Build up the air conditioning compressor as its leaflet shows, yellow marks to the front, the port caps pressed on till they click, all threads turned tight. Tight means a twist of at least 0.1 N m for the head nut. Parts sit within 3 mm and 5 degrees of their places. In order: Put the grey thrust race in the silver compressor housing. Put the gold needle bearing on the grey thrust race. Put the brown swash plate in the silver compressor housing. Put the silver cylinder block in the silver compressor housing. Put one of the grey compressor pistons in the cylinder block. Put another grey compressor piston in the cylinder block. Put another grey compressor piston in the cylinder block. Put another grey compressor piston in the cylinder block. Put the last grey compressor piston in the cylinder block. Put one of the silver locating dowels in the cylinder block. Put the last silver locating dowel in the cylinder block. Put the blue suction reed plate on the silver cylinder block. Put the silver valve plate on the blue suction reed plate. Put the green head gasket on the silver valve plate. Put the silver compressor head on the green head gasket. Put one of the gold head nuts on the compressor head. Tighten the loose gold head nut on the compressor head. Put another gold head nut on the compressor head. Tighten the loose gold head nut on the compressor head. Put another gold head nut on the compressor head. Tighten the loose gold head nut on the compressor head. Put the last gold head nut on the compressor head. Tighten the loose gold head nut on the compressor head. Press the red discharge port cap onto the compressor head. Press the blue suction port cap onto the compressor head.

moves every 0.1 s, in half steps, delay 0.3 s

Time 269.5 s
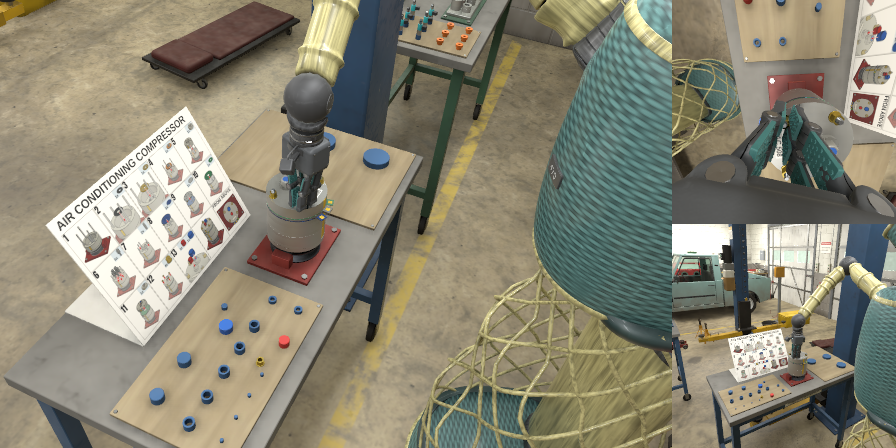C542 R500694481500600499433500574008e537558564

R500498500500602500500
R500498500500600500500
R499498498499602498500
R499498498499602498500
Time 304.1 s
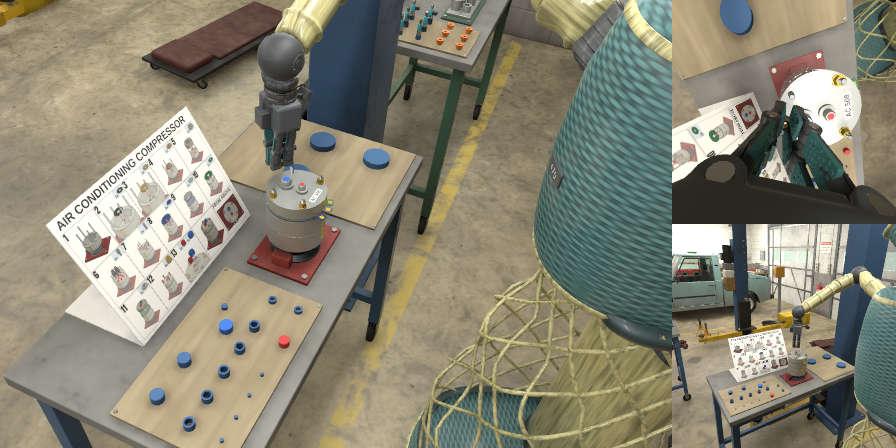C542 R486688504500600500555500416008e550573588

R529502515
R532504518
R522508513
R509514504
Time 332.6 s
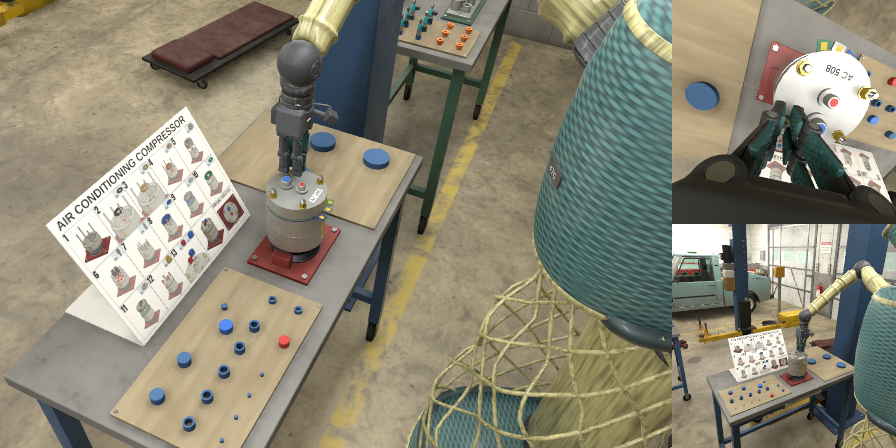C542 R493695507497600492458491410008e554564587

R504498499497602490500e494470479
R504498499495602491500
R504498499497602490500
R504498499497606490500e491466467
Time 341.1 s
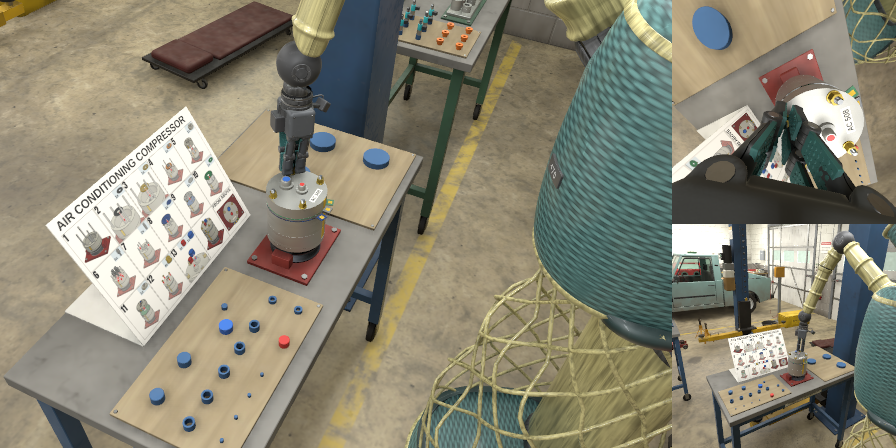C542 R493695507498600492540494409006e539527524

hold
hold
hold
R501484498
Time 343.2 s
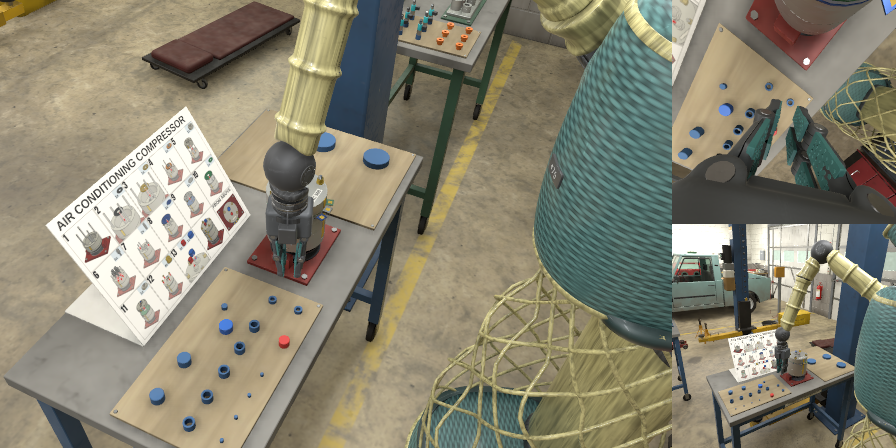C542 R496709446503600499600497504019e525542484

R503540456499458504500
R501524473499474502500
R501510489499488502500
hold
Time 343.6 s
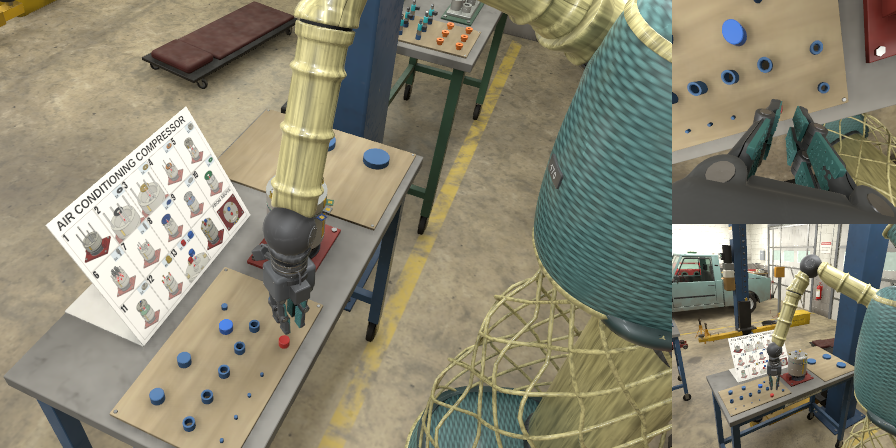C542 R496725427501600501581499559019e518558472

hold
R500500500
hold
hold
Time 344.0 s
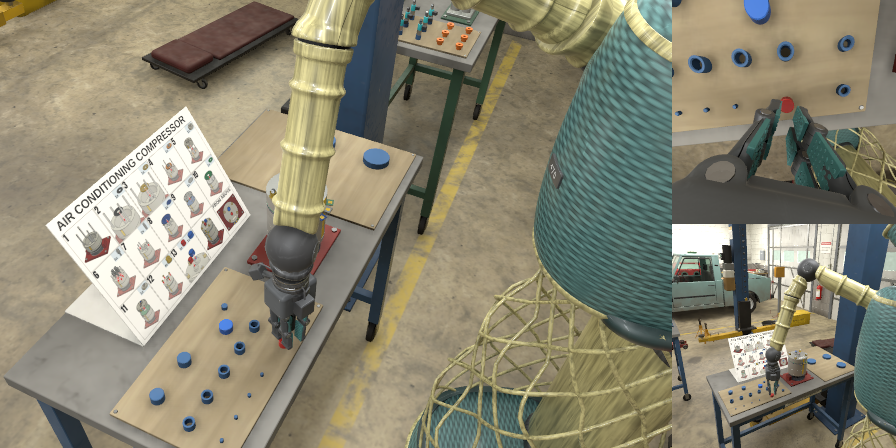C542 R496728424500600500573500568019e517561469

hold
R500500500
hold
hold
R500500500500500500512
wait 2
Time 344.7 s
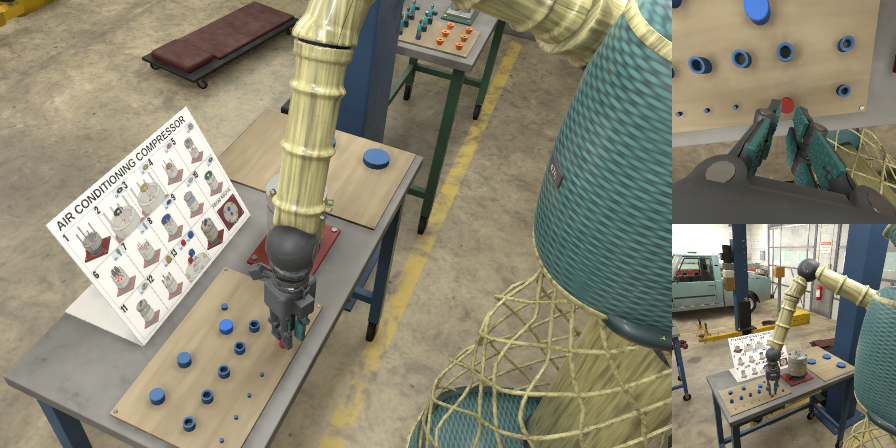C542 R496729424500600500573500568019e517561469

hold
R499504502
R496512507
R492524510
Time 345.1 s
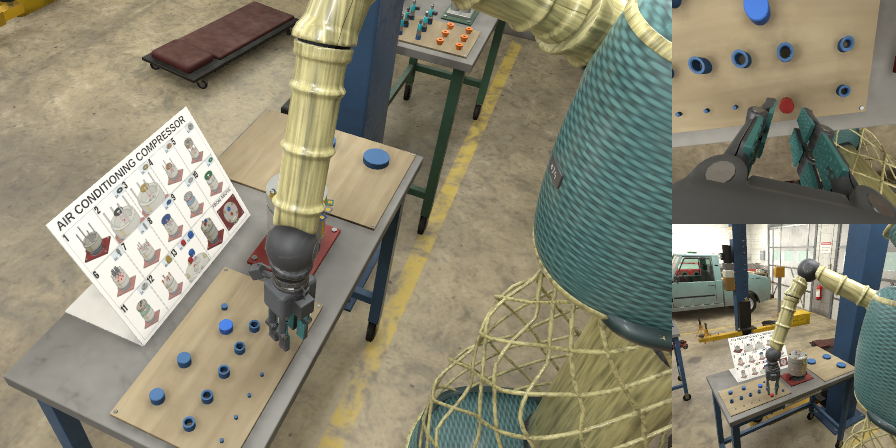C542 R496729424500600500573500568031e517562469

R491536511
R492538508
R497526505
R500514500500500500500
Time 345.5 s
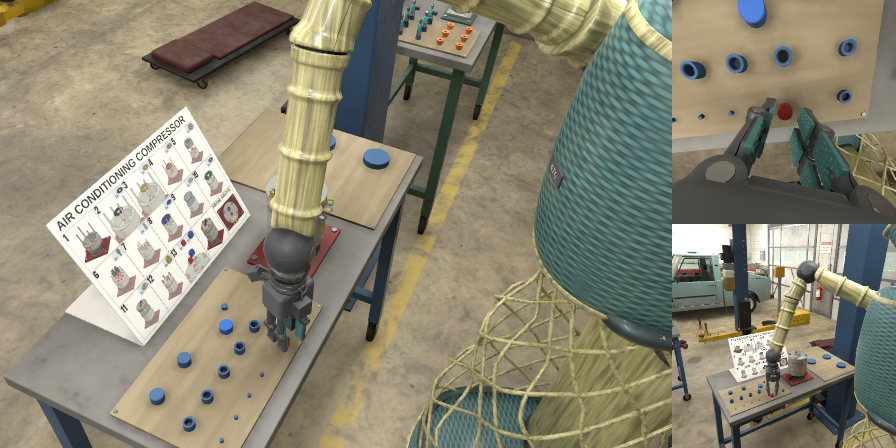C542 R495733426500600500573500568031e516564469

hold
hold
hold
hold
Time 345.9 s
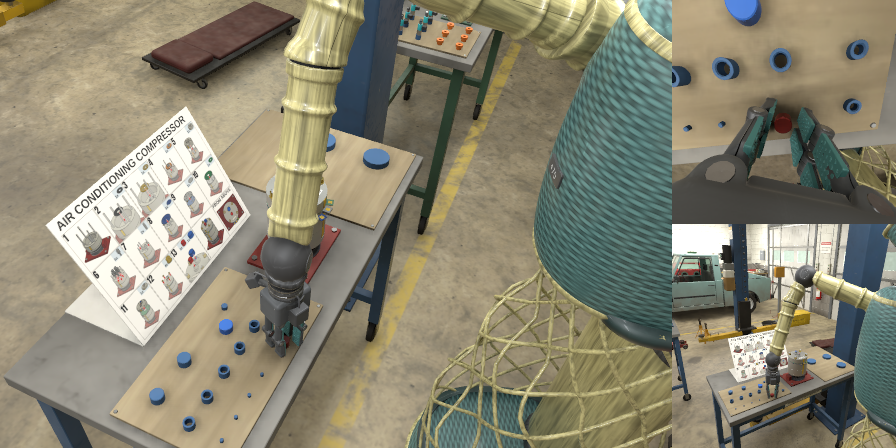C542 R494738426500600500573500568031e514569469

R502500499500500500469
hold
hold
hold
hold
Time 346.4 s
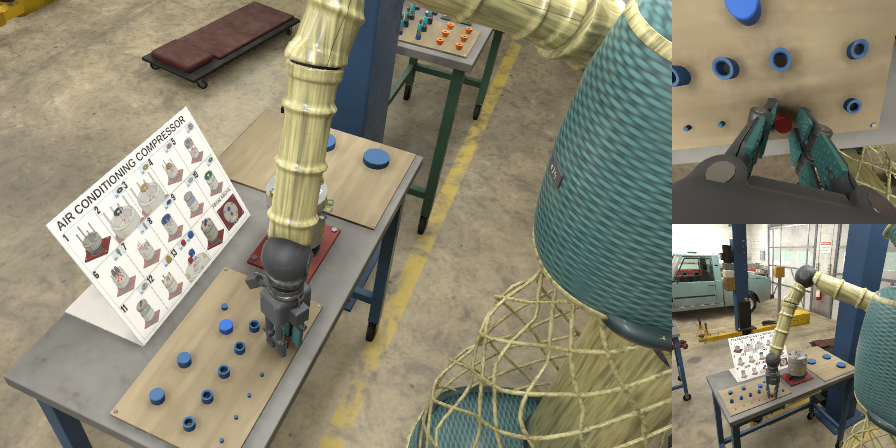C542 R494738426500600500573500568020e514569468

hold
R501482502
R502462506
R509434525500496500500
R517416549500492500500
R523406570500486500500e528412579
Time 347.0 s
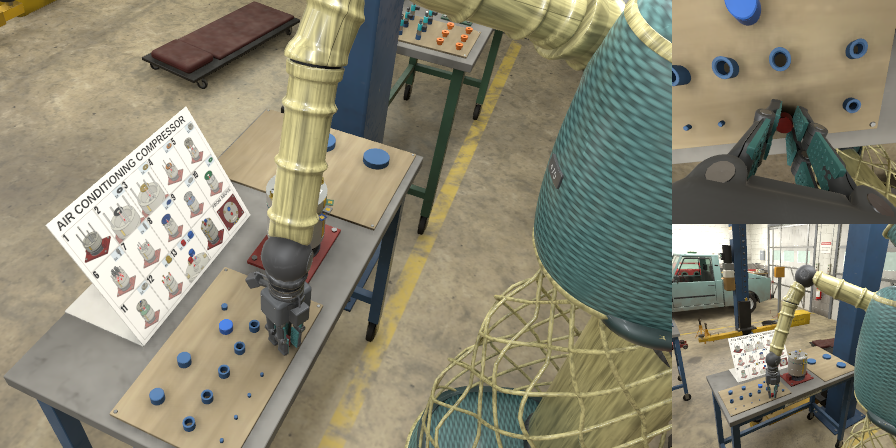C542 R494735427500600500573500568018e515566470

R527406586501480498500e531414597
R528410594501478498500
R529416598501480498500
R528420602501480498500
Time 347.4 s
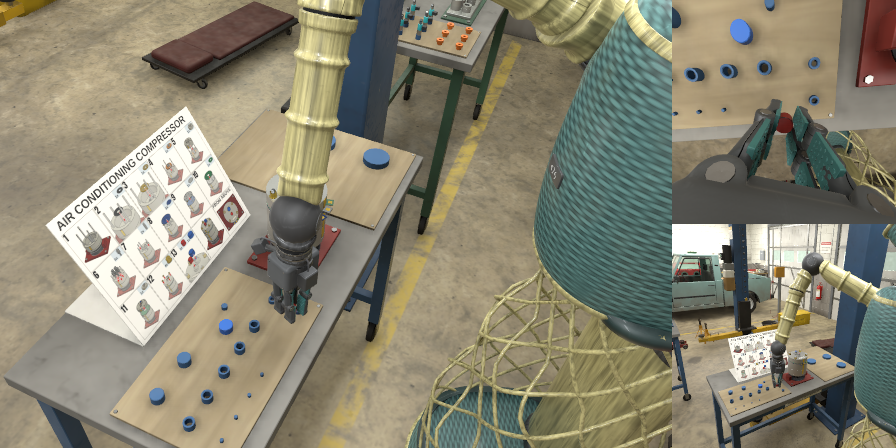C542 R498717439499600500568501574018e522547485

R525424607502478499500
R523432614502478499500
R518442611501480498500
R507460604501482498500
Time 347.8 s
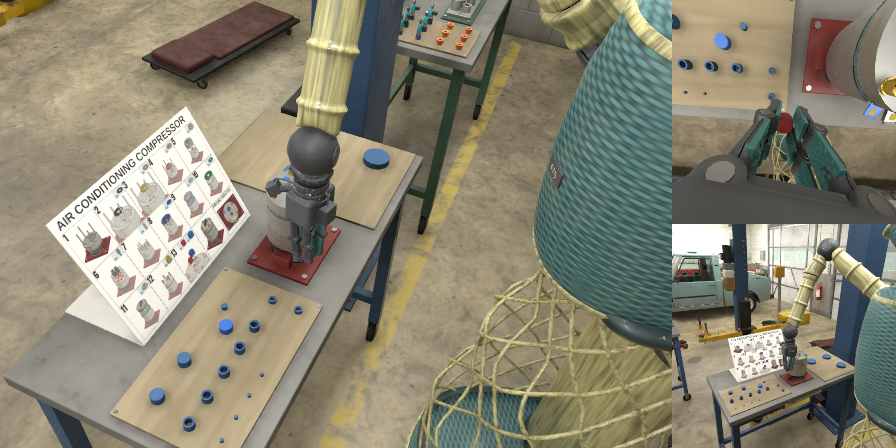C542 R504700457500600500557500582018e529535504

R500478591502486499500e543496596
R492496562502490499500e523504554
R490508534502494499500
R493508512502496499500
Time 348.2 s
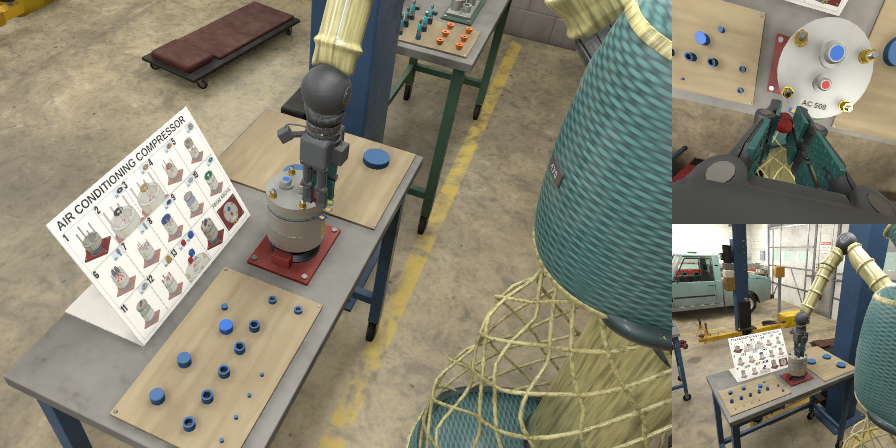C542 R507687481500600500543500590018e541528534

hold
hold
hold
R491500505
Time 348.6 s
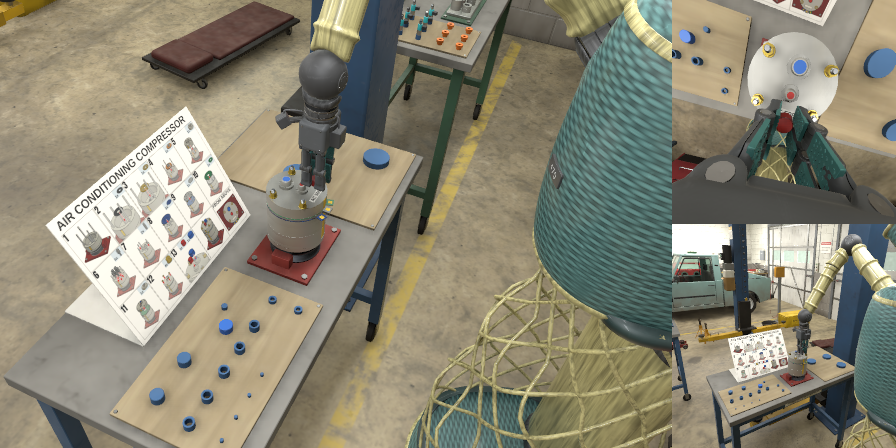C542 R506688490500600500538500592018e544529543

R479502508
R470504512
R469508515
R480510510
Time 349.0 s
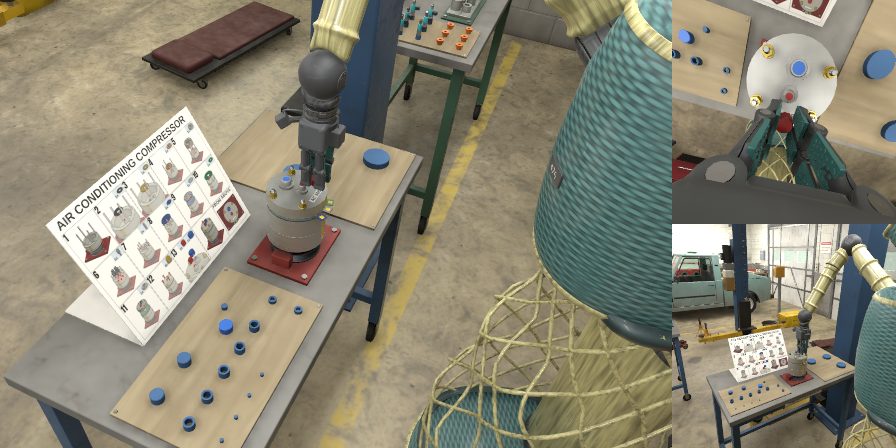C542 R505688491500600500538500592018e544529543

R492514502
R498518499
R499518498
R500516500
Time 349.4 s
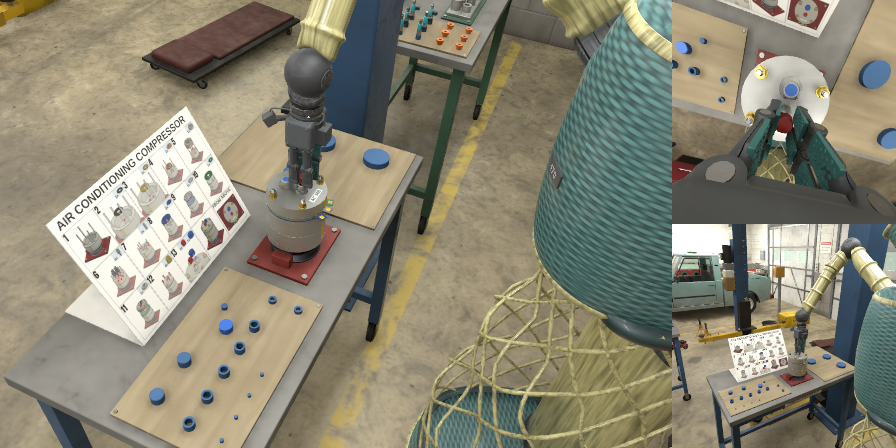C542 R499690493501600500538500592018e543533547

R501516502
R502514501
R501514502
R501514502
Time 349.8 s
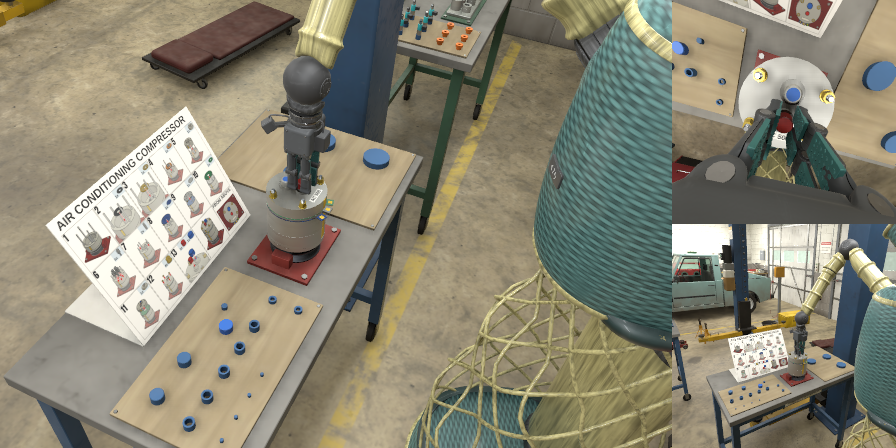C542 R499693493500600500538500592018e540535545

hold
hold
R501508502
R501502502
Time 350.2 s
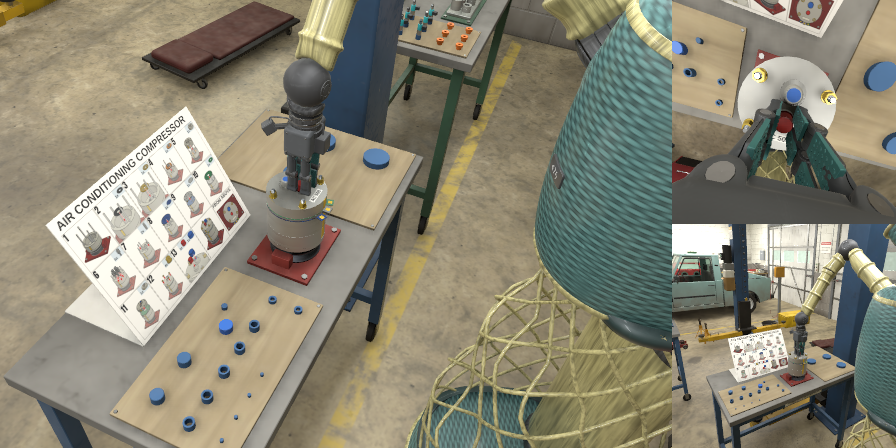C542 R499694493500600500538500592018e540536545

R501500502
R501496502
R501496502501502502500
hold
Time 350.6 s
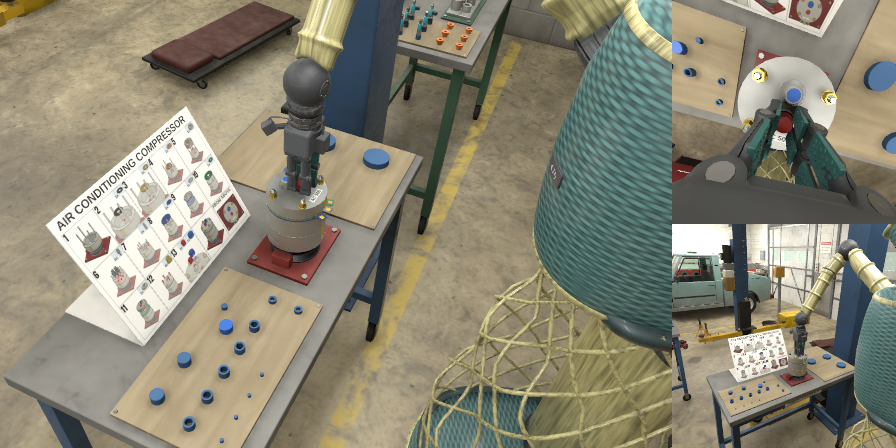C542 R499694493500600500538500592018e540536545

hold
R500500500500500500500
hold
hold
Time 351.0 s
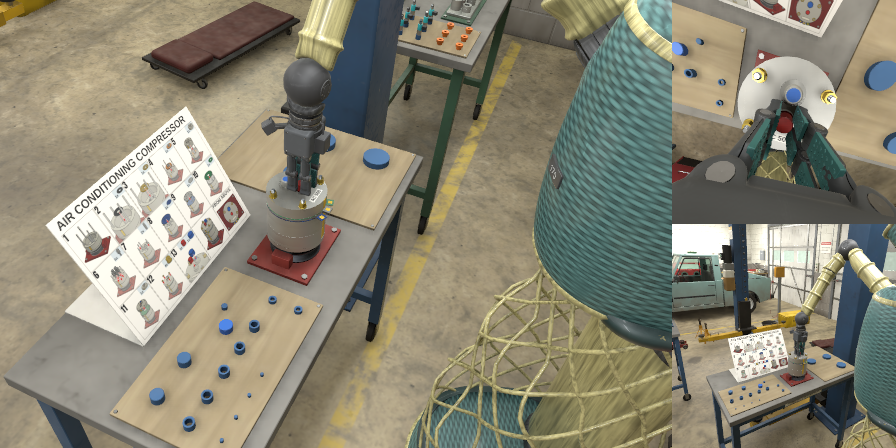C542 R499694493500600500539500592018e540536545

hold
hold
R500500500
hold
hold
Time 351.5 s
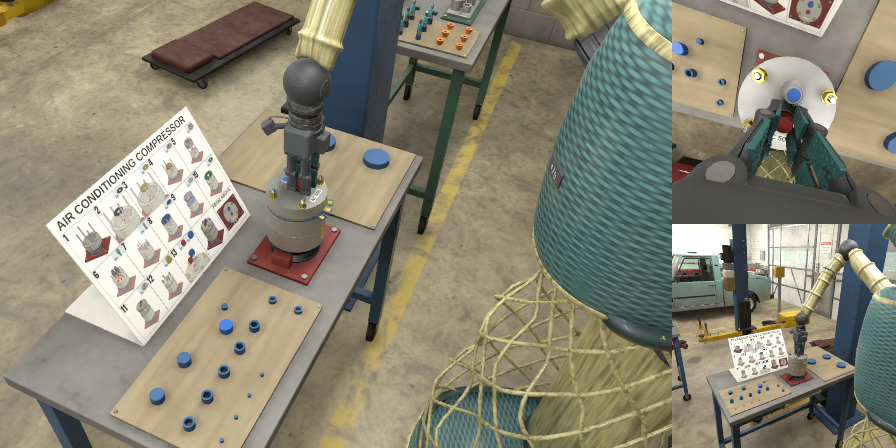C542 R499694493500600499539500592018e540536545

R500500500500500500510
hold
R501498502
R502496501502500501500
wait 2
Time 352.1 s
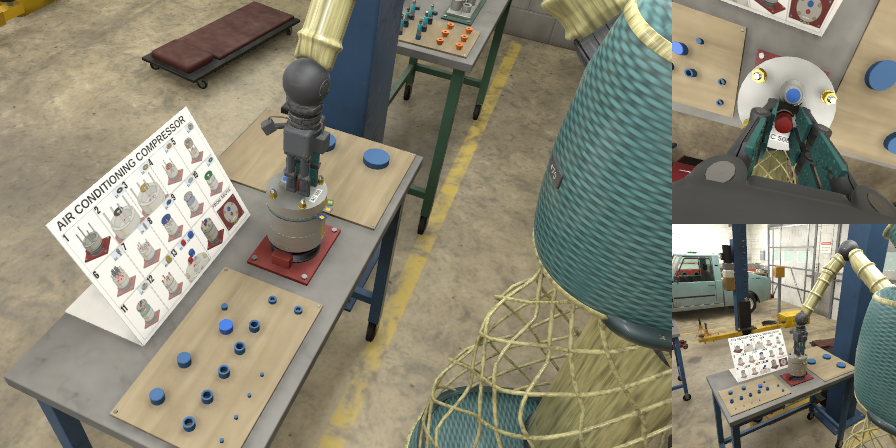C542 R499694493501600499539501592028e540536546

hold
hold
R500486500500500500508
R499470496
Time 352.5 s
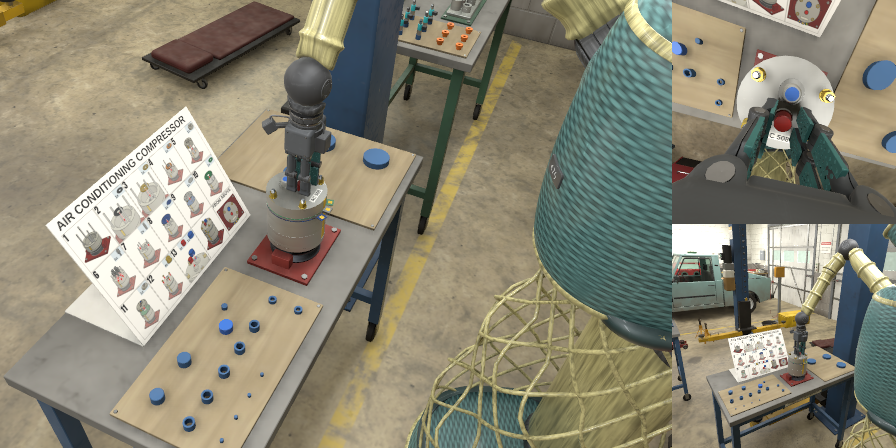C542 R499693493500600500539500592028e540535544

R493462483
R482466465
R466484435
R453508411
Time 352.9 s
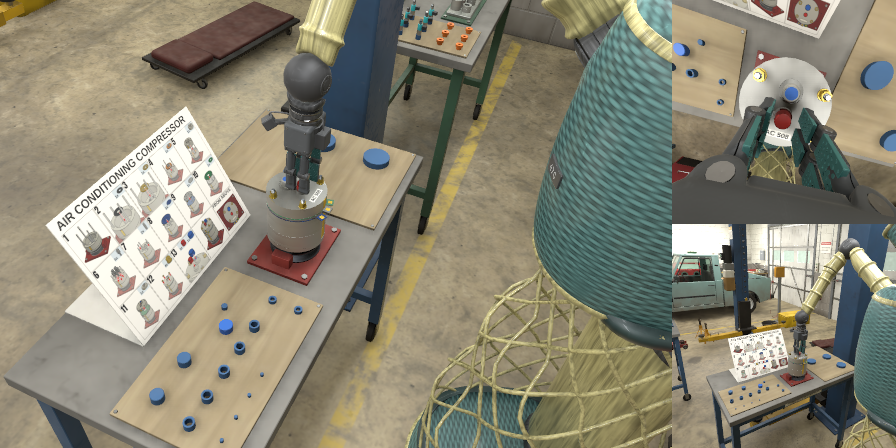C542 R499689493500600500539500592036e543533546

R448532398
R448550398
R453562403498500501500
R454568407e441562412
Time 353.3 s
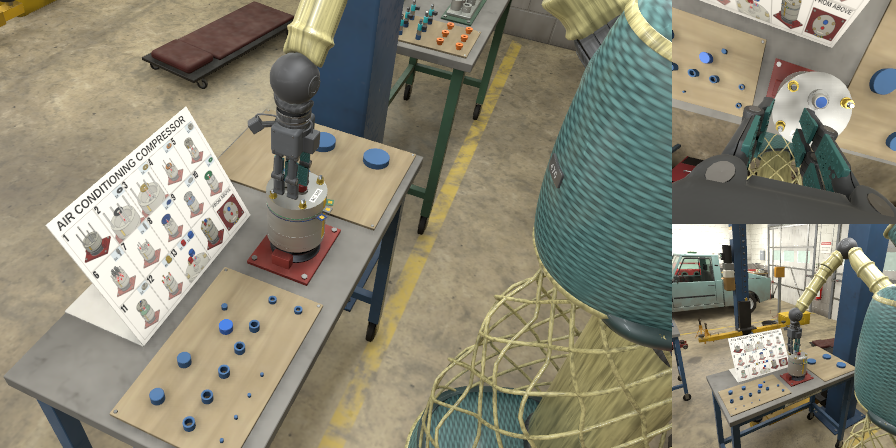C542 R491688477500600501539499592036e534537534

R453576411
R456580413
R459584418
R461582424
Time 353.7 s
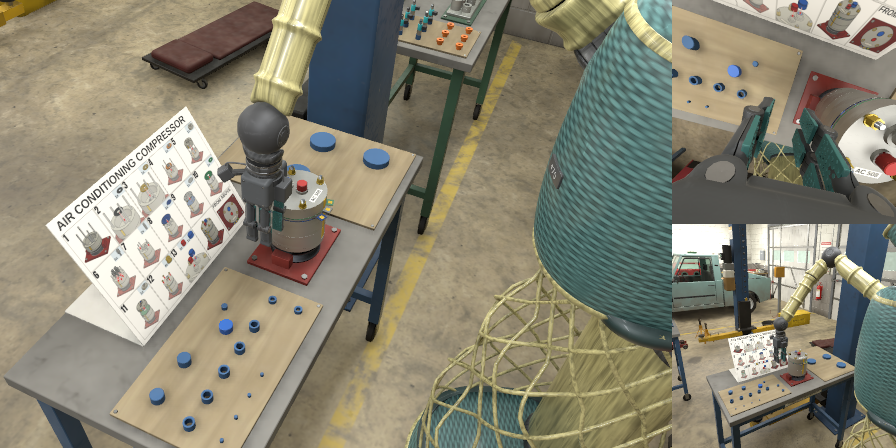C542 R481700459501600500539499592036e523548519

R466574435
R474560449
R482542465
R488524480
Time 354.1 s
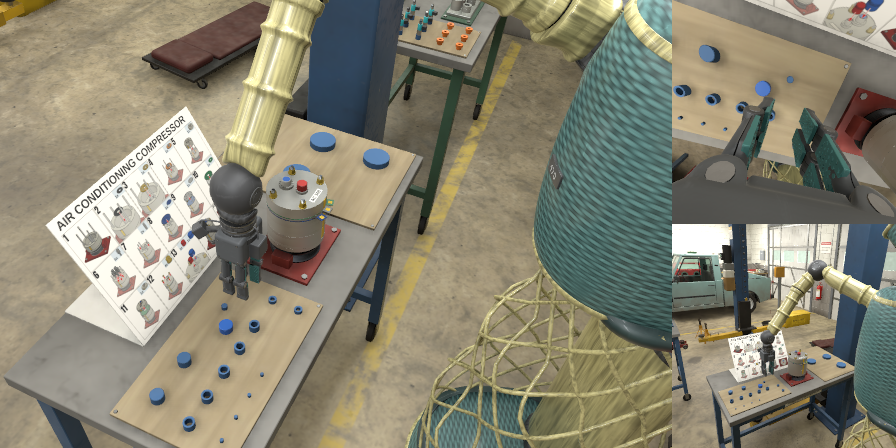C542 R471720439501600500539499592036e511570500

R494510493
R499504498499500502500
R500500500
hold
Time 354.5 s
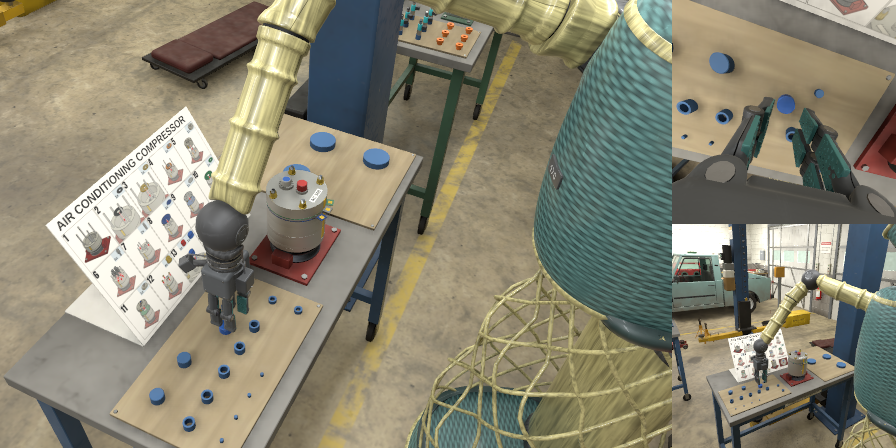C542 R467728432501600500539500592036e509577495

hold
R497508503
R493520506
R491534506
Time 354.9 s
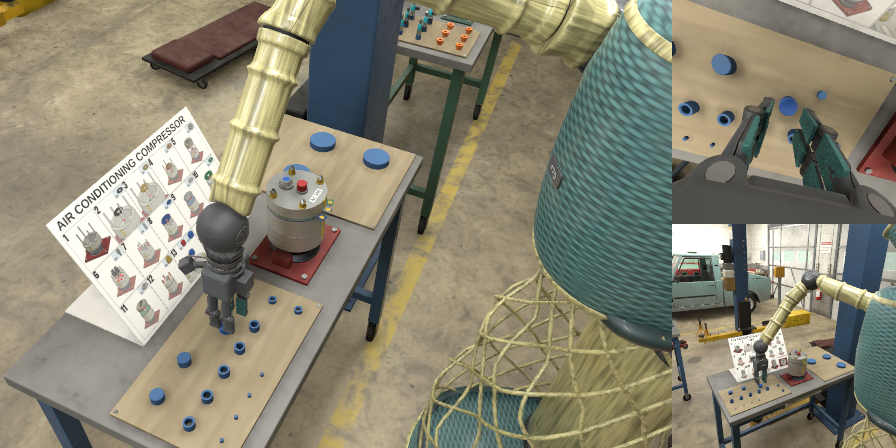C542 R467728432500600500539500592036e509577495

R489540507
R495534504
R498520501
R500508500
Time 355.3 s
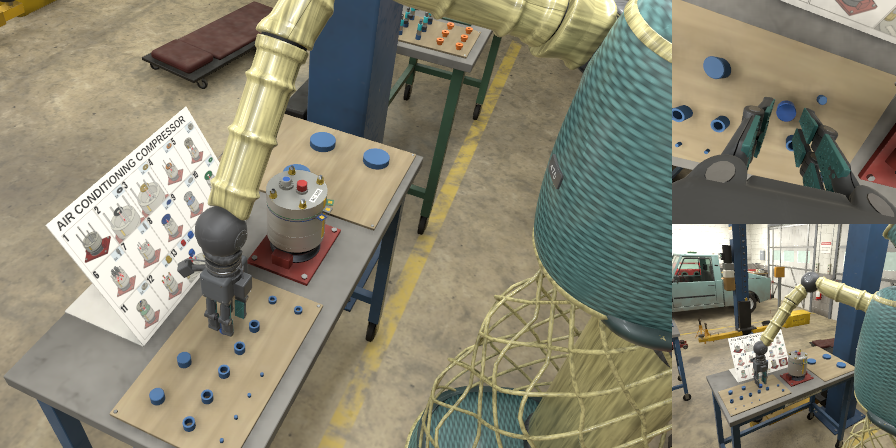C542 R466732433500600500539500592036e508581495

hold
hold
hold
R502500499500500500464
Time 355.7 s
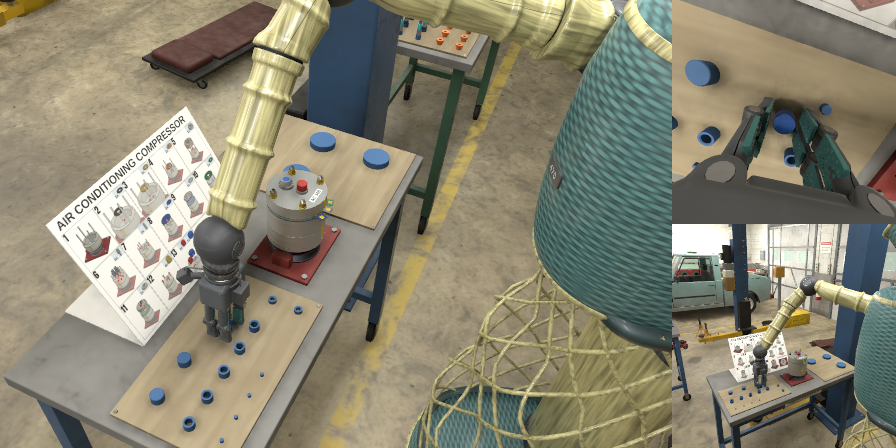C542 R465738433500600500539500592036e507585494

hold
hold
hold
hold
hold
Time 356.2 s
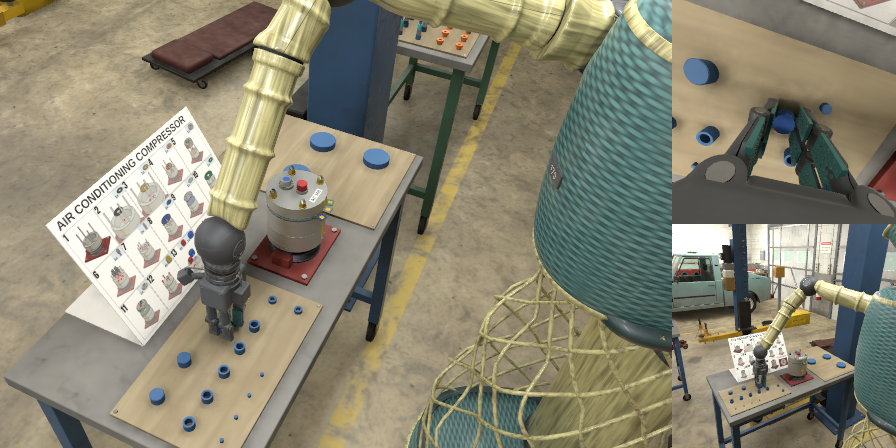C542 R465738433500600500539500592025e507585494

R500486500e503484497
R501470504
R509448516
R518430535
R529416552
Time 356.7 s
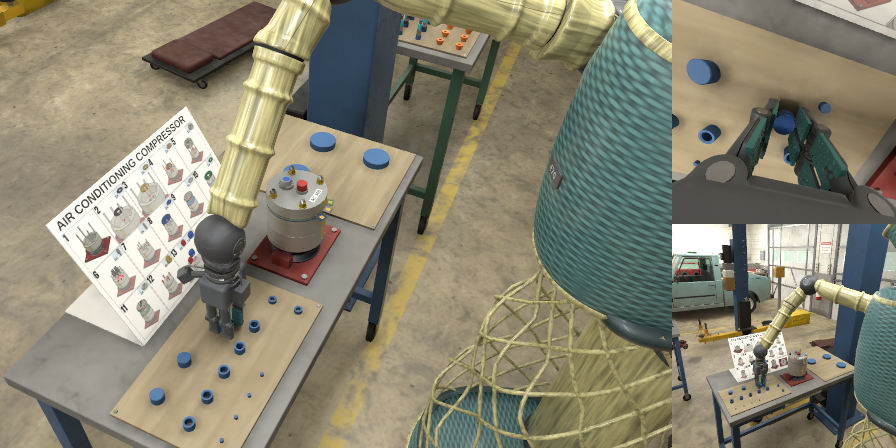C542 R465735434500600500539500592025e508582494

R536408565
R538408571
R539412574
R542418580e549422574
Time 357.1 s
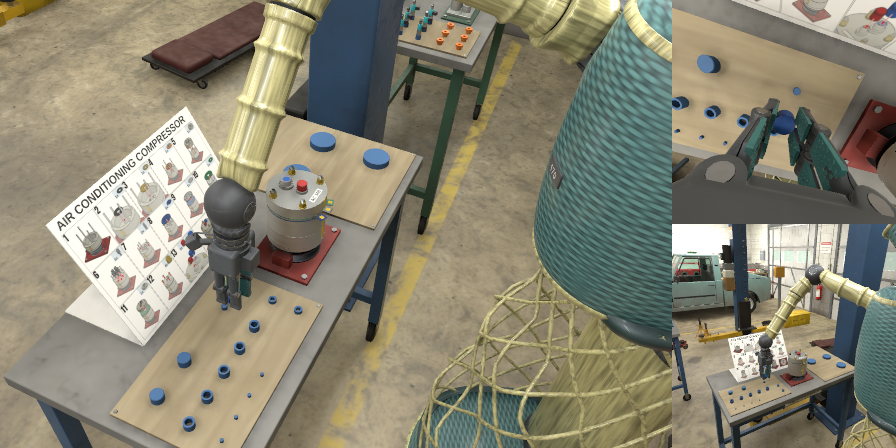C542 R470720442499600499539501592025e511570501

R546422585
R549430588
R550438592
R551452598
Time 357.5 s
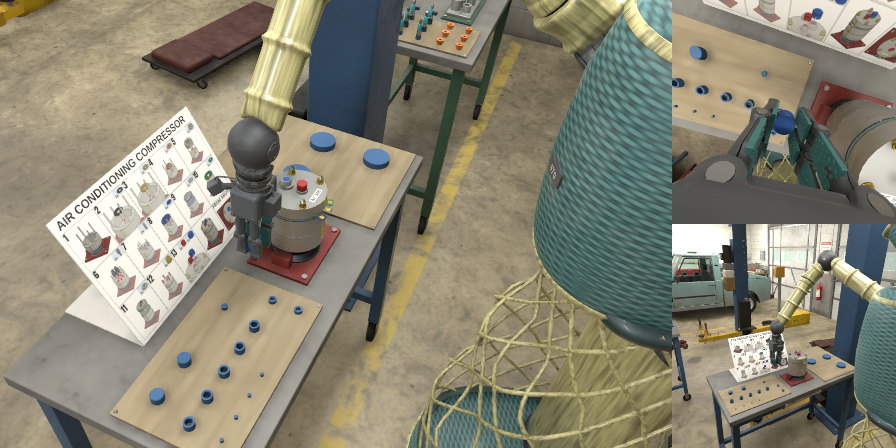C542 R479701459499600499539501592025e521550517

R549464597
R544482585
R538496571e534482542
R526506549e518490522
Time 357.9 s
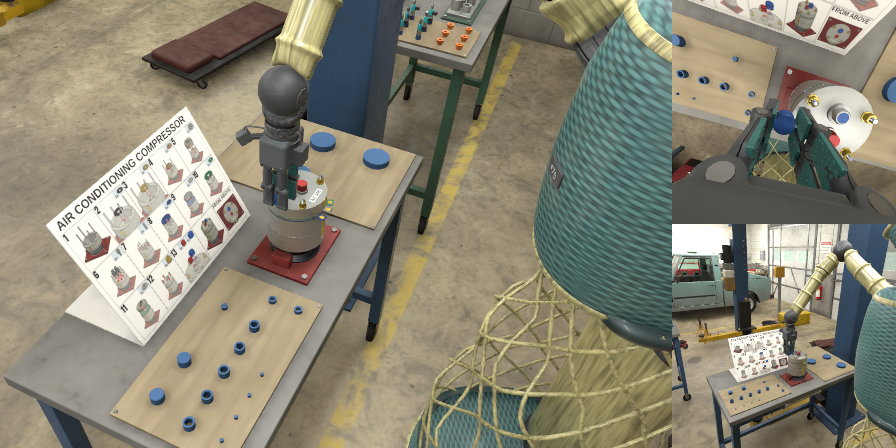C542 R490688479499600499539501592025e535537536

R514506527e510498514
R508506512502498499500e503502505
hold
hold
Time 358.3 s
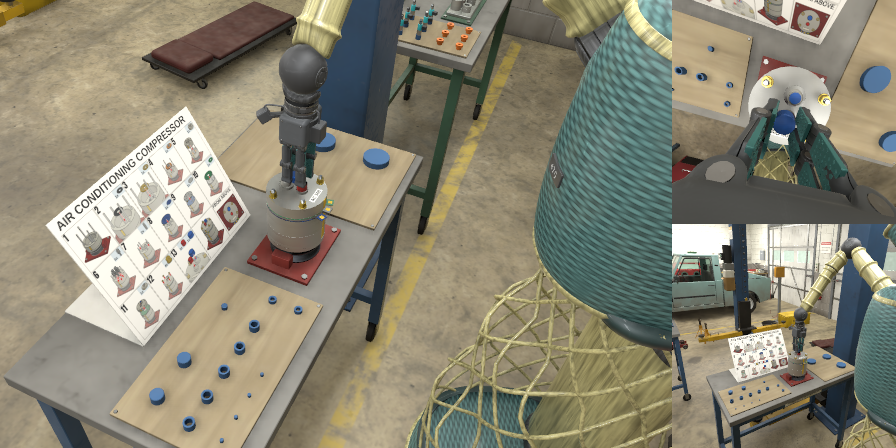C542 R497688493500600499539501592025e543533548

hold
hold
hold
R491500505
R479500508
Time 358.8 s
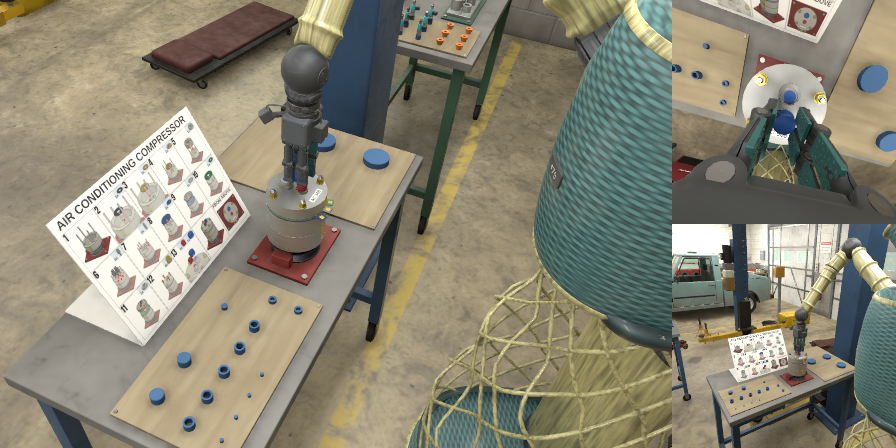C542 R497688494500600500538500593025e544533548

R472502510
R468504513500502500500
R478508510
R491512505
